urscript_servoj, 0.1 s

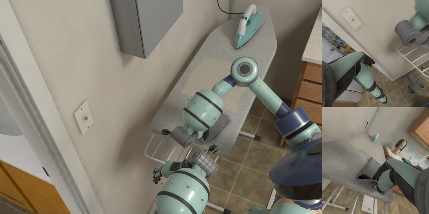R joints 120 25 -127 108 99 -109 167, 472 -245 924, -2 -20 -98, -13 -97 20, 0, tips 15 43 122, 20 57 125, 4 56 125, -12 51 122. L joints 122 32 -90 126 -95 90 -85, 426 52 1061, 0 0 -100, -100 0 0, 96, tips 15 12 123, 21 -106 124, 4 -106 125, -13 -107 122. Torso joints 304. Camera 117 577 2097, 36 -57 -74, -89 -45 -8
servoj([2.0977, 0.4395, -2.2187, 1.8821, 1.7330, -1.9014, 2.9166]) # right
rq_move(255) # right
set_thumb([0.015, 0.043, 0.122]) # right
set_index([0.020, 0.057, 0.125]) # right
set_middle([0.004, 0.056, 0.125]) # right
set_ring([-0.012, 0.051, 0.122]) # right
servoj([2.1364, 0.5530, -1.5746, 2.2071, -1.6663, 1.5766, -1.4888]) # left
rq_move(0) # left
set_thumb([0.015, 0.012, 0.123]) # left
set_index([0.021, -0.106, 0.124]) # left
set_middle([0.004, -0.106, 0.125]) # left
set_ring([-0.013, -0.107, 0.122]) # left
set_torso([0.304])

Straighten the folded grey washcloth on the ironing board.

servoj([2.0913, 0.4329, -2.2174, 1.8822, 1.7285, -1.8976, 2.9171]) # right
set_thumb([0.019, 0.068, 0.109]) # right
set_index([0.019, 0.039, 0.118]) # right
set_middle([0.005, 0.047, 0.121]) # right
